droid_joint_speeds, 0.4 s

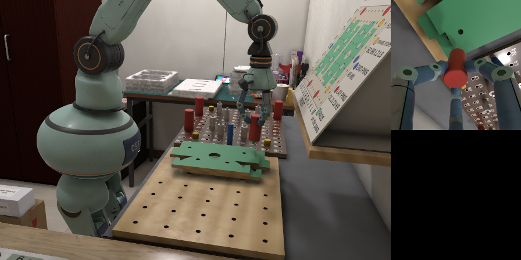R joints 7 26 102 0 47 -131, 498 -66 1020, 2 -1 -100, -54 84 -2, 27, tips 0 -22 146, 19 11 146, -18 11 146. Torso joints 320. Base. Camera 500 -1054 1311, -17 93 -32, 98 19 3

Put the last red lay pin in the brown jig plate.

[-0.41, 0.21, -0.37, -0.05, 0.18, 0.45, 0.91, 0.000, 0.000, 0.000, 0.000, 0.000, 0.000, 0.000, 0.000, 0.000, 0.000, 0.000, 0.000, 0.000]
